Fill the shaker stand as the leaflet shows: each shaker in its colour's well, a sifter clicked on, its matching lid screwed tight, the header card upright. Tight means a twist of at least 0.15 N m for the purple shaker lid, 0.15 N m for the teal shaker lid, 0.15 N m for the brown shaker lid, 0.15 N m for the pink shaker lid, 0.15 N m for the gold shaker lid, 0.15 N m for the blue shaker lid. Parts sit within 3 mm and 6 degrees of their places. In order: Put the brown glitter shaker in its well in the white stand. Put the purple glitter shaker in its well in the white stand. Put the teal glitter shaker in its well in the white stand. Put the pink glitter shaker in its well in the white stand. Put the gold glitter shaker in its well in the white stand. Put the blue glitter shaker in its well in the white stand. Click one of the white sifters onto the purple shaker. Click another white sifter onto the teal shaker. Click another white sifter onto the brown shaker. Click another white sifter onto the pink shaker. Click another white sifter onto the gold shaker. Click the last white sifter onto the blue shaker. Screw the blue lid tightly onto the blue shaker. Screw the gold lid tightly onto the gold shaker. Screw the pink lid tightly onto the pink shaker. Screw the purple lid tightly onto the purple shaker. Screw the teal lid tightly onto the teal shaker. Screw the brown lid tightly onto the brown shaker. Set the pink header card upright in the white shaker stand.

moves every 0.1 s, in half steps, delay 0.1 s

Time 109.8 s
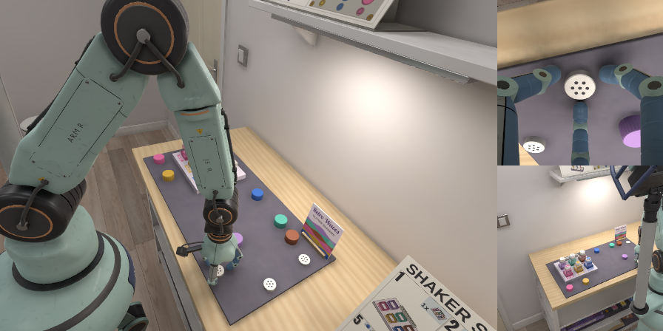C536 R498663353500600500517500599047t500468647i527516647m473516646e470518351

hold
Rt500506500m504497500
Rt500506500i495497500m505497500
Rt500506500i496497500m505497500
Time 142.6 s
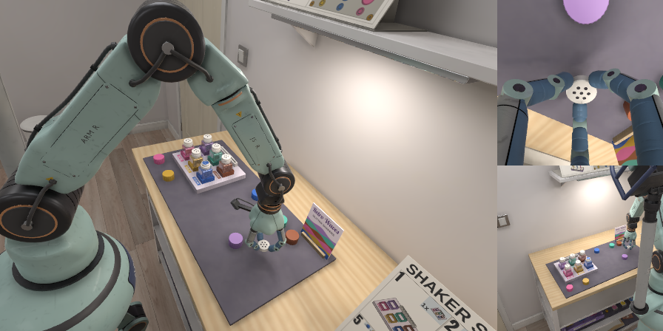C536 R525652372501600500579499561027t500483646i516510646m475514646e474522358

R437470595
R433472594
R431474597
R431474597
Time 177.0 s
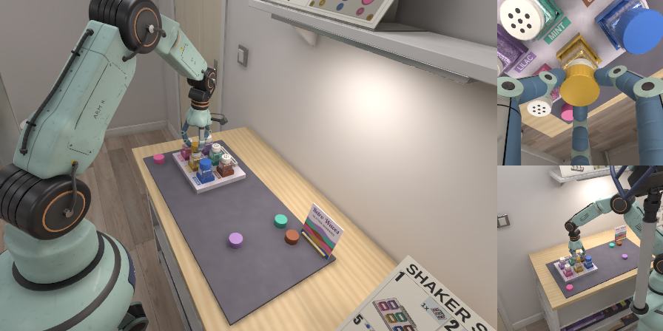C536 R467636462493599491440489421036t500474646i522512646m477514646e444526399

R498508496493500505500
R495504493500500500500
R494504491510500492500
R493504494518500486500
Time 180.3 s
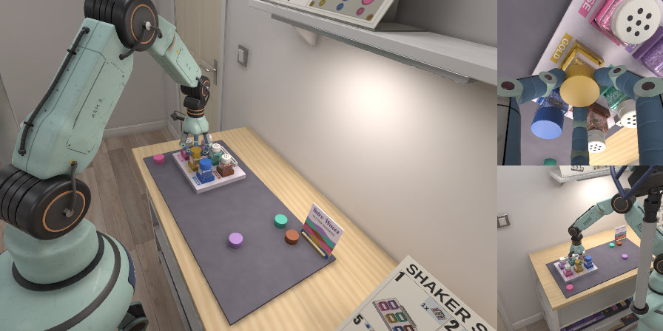C536 R466641462499600500585501553036t500474646i522512646m477513645e442524398

R499504498500610500500
R501506497498610501500
R501504497498612501500
R499504498498612501500
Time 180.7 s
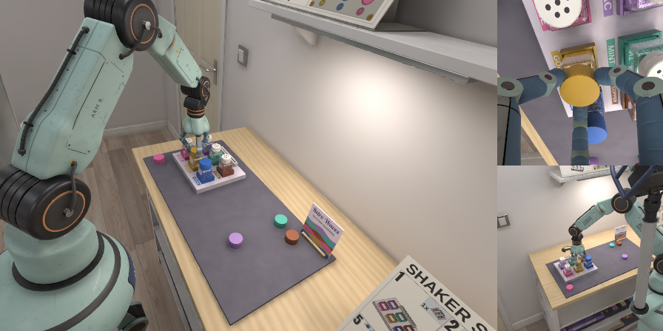C536 R466642462499600500597501474036t500474646i523512646m477513645e443524398

R499504498499610498500
R499504498499610498500
R499504498498610501500i481491492m517488492
R499504498498612501500
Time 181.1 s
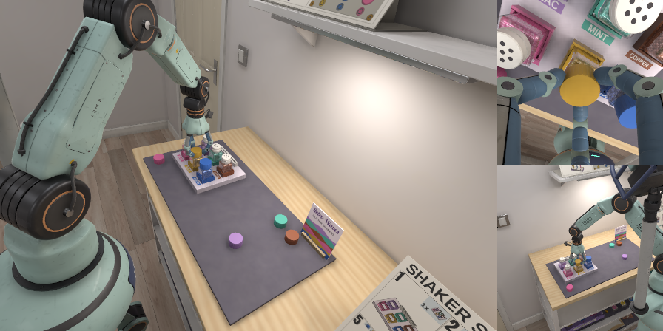C536 R466642461500600501547501412036t500474646i523512646m477513645e442524398

R499504498498604501500
R497504499500566500500
hold
R498504501498504501500
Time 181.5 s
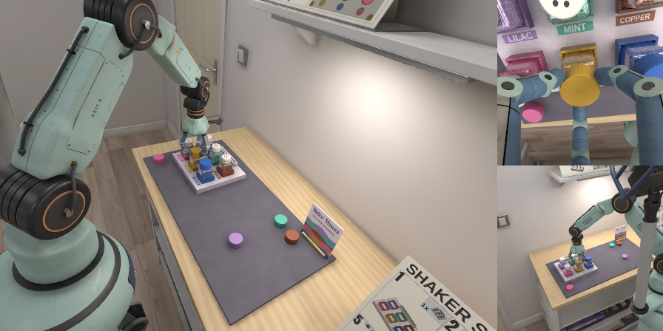C536 R466642461500600501489501401036t500474646i522512646m477513645e442524398

hold
hold
R500500500500500500500
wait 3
R497504499500498500500t500514494i484491493m515489493
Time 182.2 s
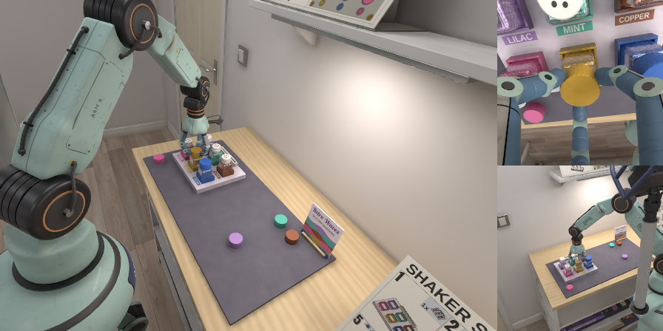C536 R466642461500600500489500401036t500475646i522512646m477513645e442524398

Rt500506498i493496498m506495498
R497504499498496501500t500499500i501500500m499500500
R497504499498494501500t500497500i502501500m498502500
R497504499500492500500t500496500i504502500m496503500
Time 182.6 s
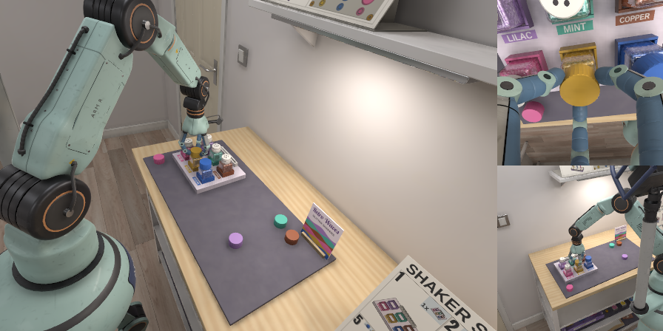C536 R466642461500600500491500400039t500473646i524513646m476514646e442524398

R497504499500482500500t500494500i506504500m494504500
R500502500501450502500t500494500i506504500m496502501
R501500502501420502500t500496500i503503500
R500500500500406500500
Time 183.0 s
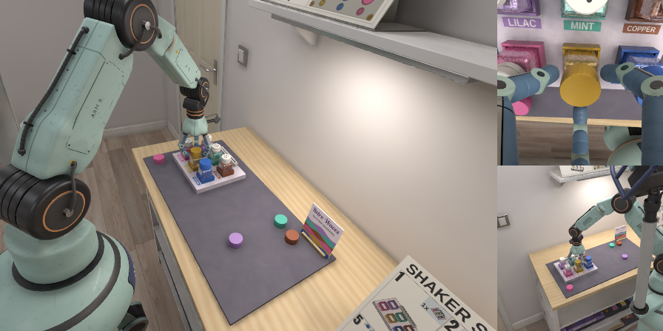C536 R466642461500600500518500402052t500466646i530516646m471517646e442524398

R500500500500404500500
R500500500500402500500
R502500499500402500500
R500500500501402502500
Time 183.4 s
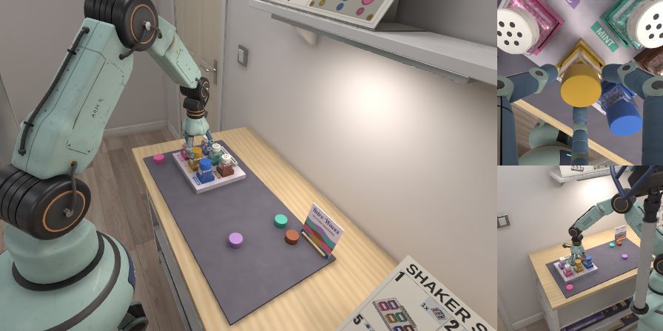C536 R466642461500600500579500439053t500465646i530517646m470517647e442524398

R500500500501402502500
R500500500500404500500
R498500501500402500500
R498500501500402500500
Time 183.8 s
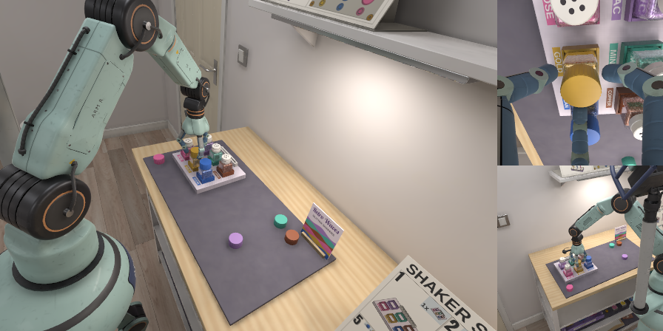C536 R466642461499600500600501508053t500465646i530517646m470517647e443524398

R500500500500404500500
R500500500500402500500
R500502500501408502500
R500502500501442502500
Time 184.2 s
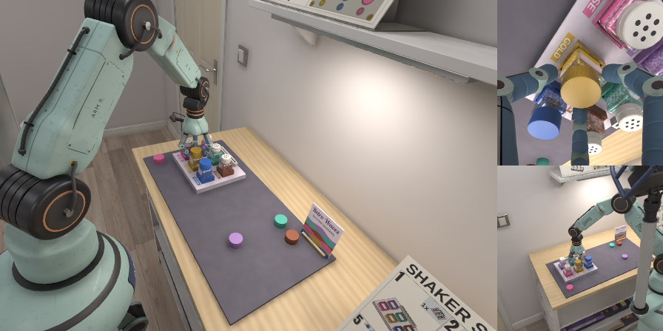C536 R465642461500600500569501572053t500465646i530517646m470517647e442524398

R500500500500480500500
hold
hold
Rt500504500i496498500m504498500
hold
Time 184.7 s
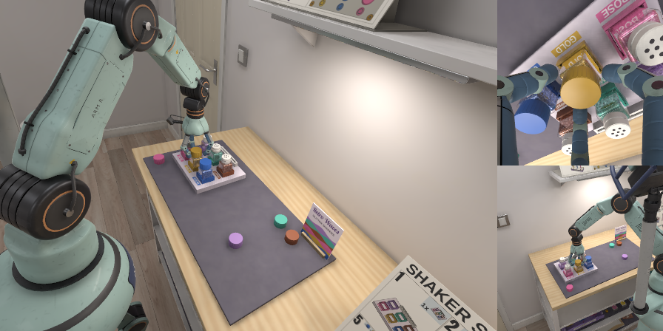C536 R465642461499600500556501583053t500465646i530517646m470517647e442525398

Rt500504500i496498500m504498500
Rt500504500i496498500m504497500
Rt500504500i496498500m504497500
Rt500504500i496497500m501500500
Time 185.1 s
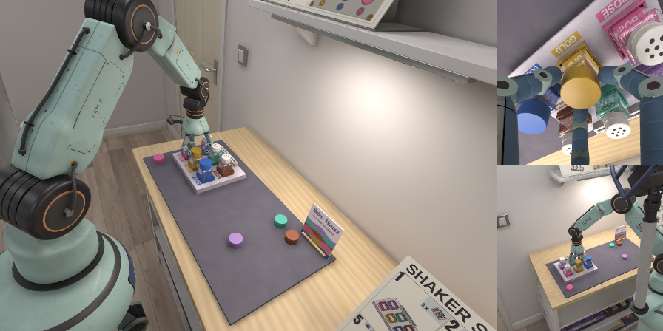C536 R465642461499600500556501583043t500470646i525515646m474515647e442525398

Rt500504500i496497500
Rt500499500i499499499m502499499
Rt500507498i490494496m513492495
Rt500513495i482489491m521488491
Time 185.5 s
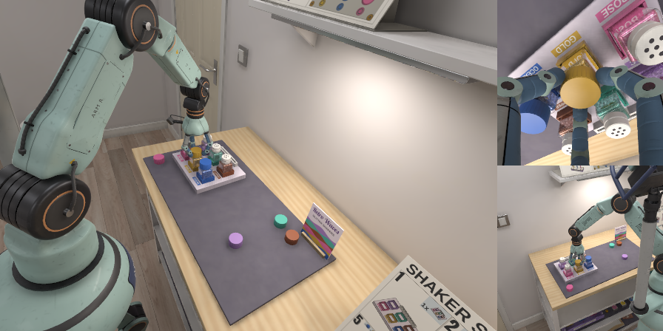C536 R465642461499600500556501583040t500473646i523514647m475515647e442525398

Rt500515494i481489491m521489491
Rm519489491
R500500500i481490491m520489491
Rt500515494i480490490m520489490
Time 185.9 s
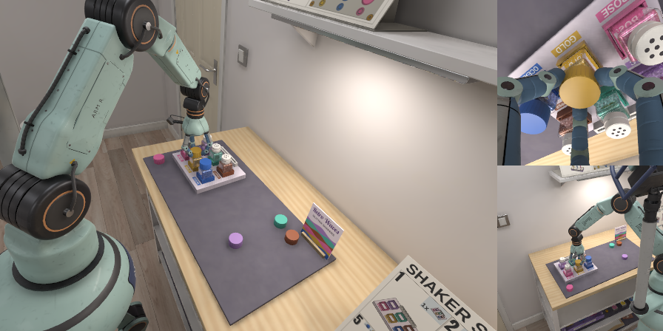C536 R465642461499600500556501583036t500474646i522513646m477513646e442525398

hold
R500500500500506500500t500516493i479489489m521488489
R500500500500546500500m522488489
R500500500500588500500i478489489m522487489
R500500500500606500500t500517493i477488488m523486488
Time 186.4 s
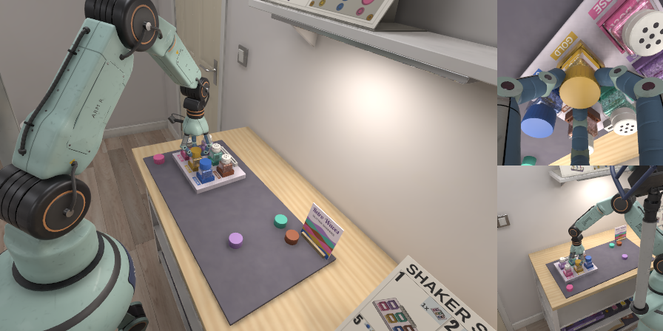C536 R465642461499600500574501567036t500474646i522513646m477513646e442525399

R500500500500608500500t500519491i474486486m526485486
R500500500500608500500t500520491
R498500501500610500500
R500500500500612500500m525484485
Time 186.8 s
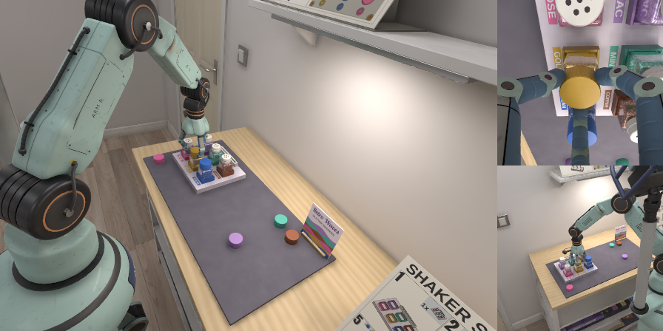C536 R466643461499600500600501492035t500475646i522512646m477513646e443525398

R502500499500606500500
R502500499500582500500
R502498499500558500500
R500500500500546500500
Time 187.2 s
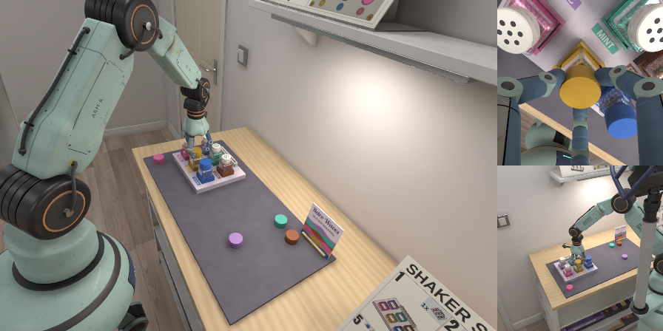C536 R466643461500600501572501431035t500475646i522512646m477513646e443524398

R499500498500544500500i473487485
R499500498498544501500
R499500498498546501500
R500500500500546500500i472489485m523482486
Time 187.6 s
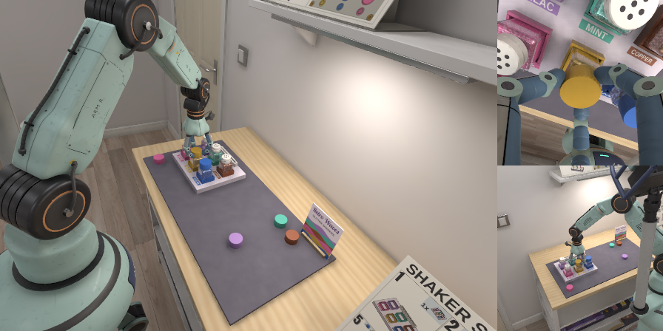C536 R466643461500600500545501411035t500475646i523511646m479514646e443524398

R500500500500544500500
R500500500500532500500i471491485m522481486
R500500500500522500500
R500500500500498500500
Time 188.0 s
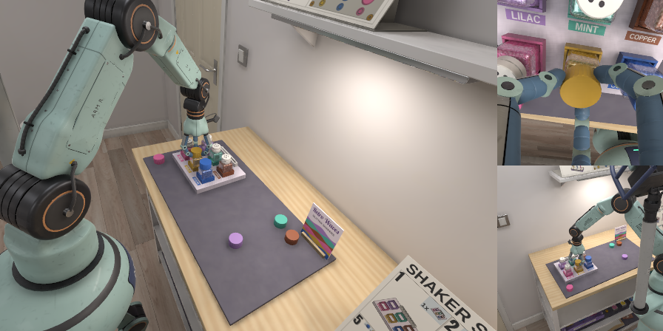C536 R466643461500600501520501402035t500475646i524510646m480515646e443524398

Ri469493485m520479487
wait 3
Rt500515494i478491490m516484491
Rt500505498i491498497m506494497
Rt500499500i501501500m499500500
Rt500497500i502502500m497501500
Rt500495500i503503500m496502500
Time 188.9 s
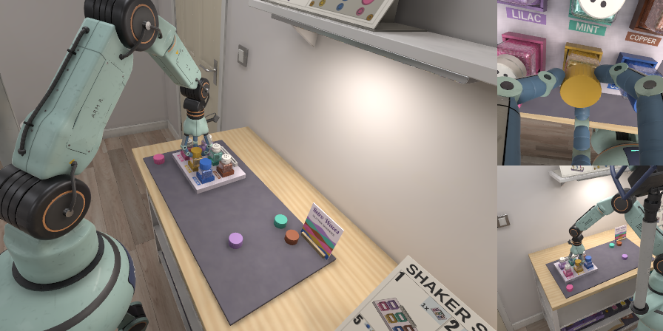C536 R466643461500600501523501403038t500473646i526511646m479515646e443524398

R500500500500500500500t500490500i507506500m490504500
Ri506506500m491503500
Rt500495500i504504500
R500496500i501502500
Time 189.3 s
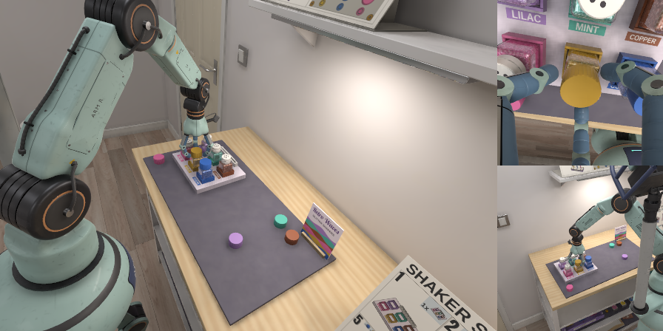C536 R466643461500600501523501403055t500464646i531516646m470519646e443524398

R498474501m499500500
R489452505500496500500
R456450514500480500500
R423464523500460500500
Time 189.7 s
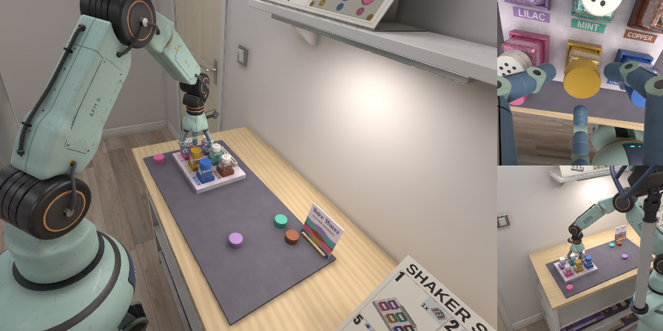C536 R465637462500600501524501403058t500463646i532518646m468519646e441522396

R403488527500436500500
R397508527498418501500
R398514526498410501500
R403516527500408500500
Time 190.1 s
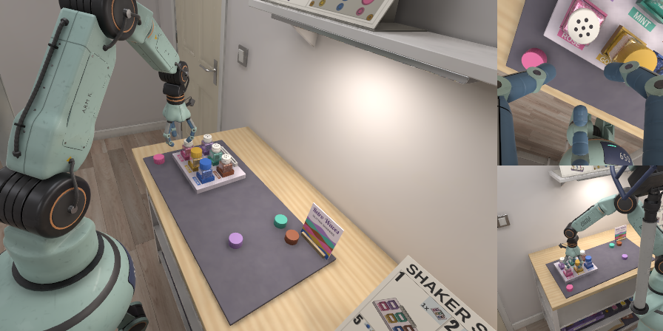C536 R446634467500600500563500422058t500463646i532518646m468519646e432520397

R418538521500416500500
R438564512500428500500
R467572509501454502500
R489564509501478502500
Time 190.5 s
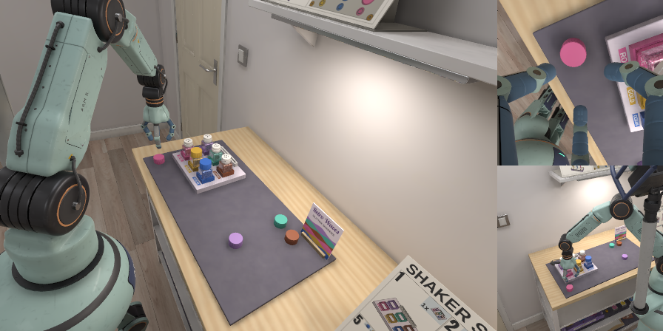C536 R428642471501600500597499475058t500463646i532518646m468519646e425525404

R500538504
hold
hold
R500500500
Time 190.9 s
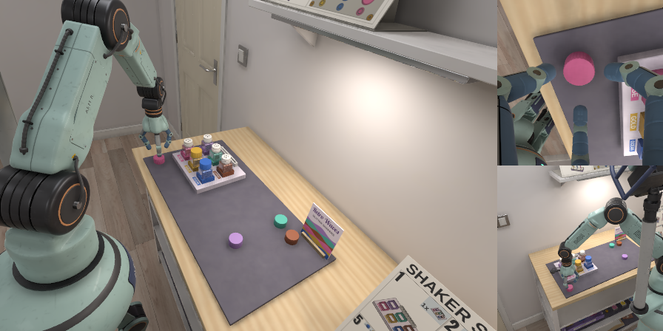C536 R426651472500600500599500484058t500463646i532518646m468519646e425529409

R500504500
R500522500
R500542500
R501550502
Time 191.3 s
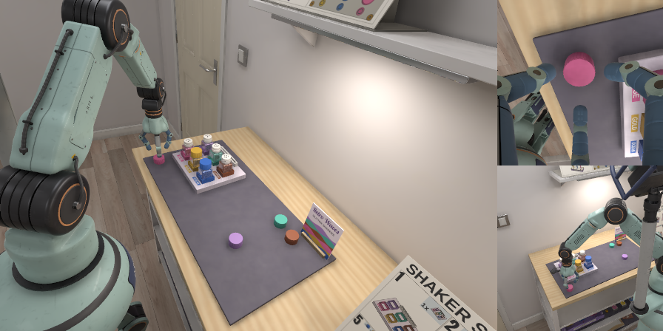C536 R426653472500600500599500484058t500463646i532518646m468519646e425530409

R501542502
R501526502
hold
hold
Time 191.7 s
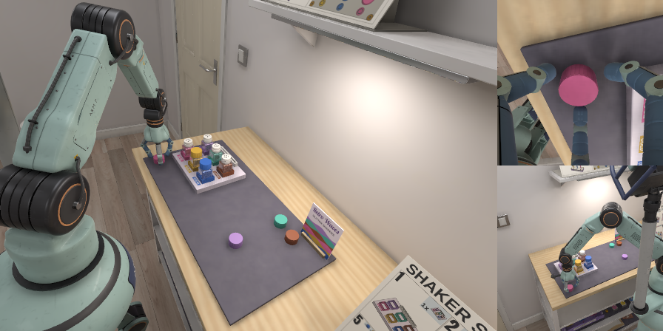C536 R426661473500600500599500484058t500463646i532518646m468519646e425535414

hold
Rt500504500i496498500m504497500
hold
Ri496498500
Rt500503500i496498500m504498500
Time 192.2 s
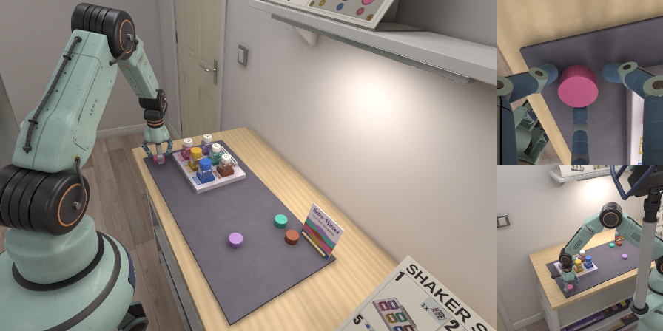C536 R426661473500600500599500484052t500466646i530517646m470517646e425535413

Rt500503500i496498500m504498500
Rt500503500i496498500m504498500
Rt500503500i496498500m504498500
Rt500503501i496498500m504498500
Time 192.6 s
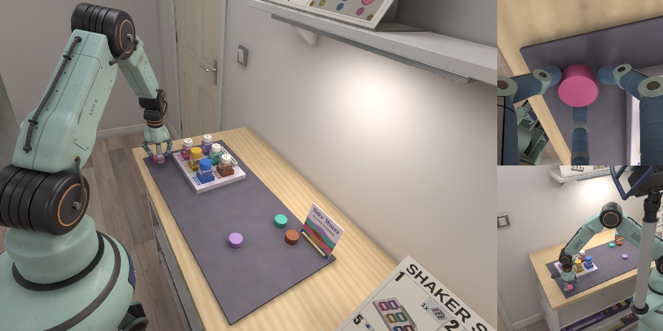C536 R426661473500600500599500484043t500469646i525515646m474515646e425535413

Rt500503501i496498500m504498500
Rt500498500i496498500m499500500
Rt500504498i496497498m505497498
Rt500510496i488493494m513492494
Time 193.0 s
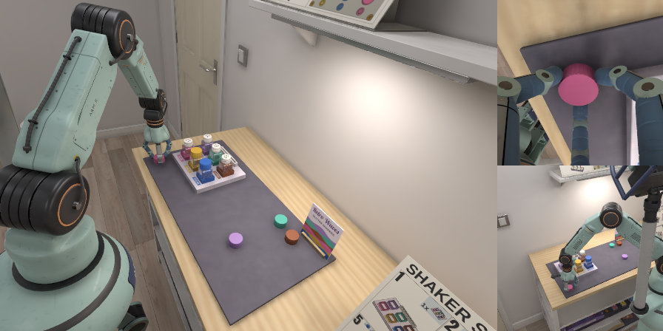C536 R426661473500600500599500484040t500470647i522513647m476514647e425535413

Rt500516494i483490491m520489490
Rt500517494i481489491m521488490
hold
R500484500
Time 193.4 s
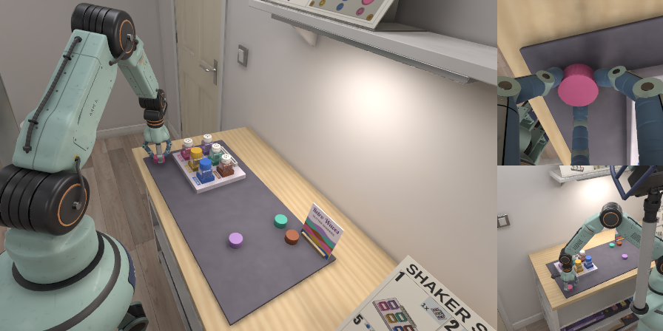C536 R426661473500600500599500484036t500472646i521512646m478513646e425535413

R498456501t500513495i484491492m516490492
R499440498500484500500t500510496i487493494m513491494
R503444497500458500500
R506456500498436501500
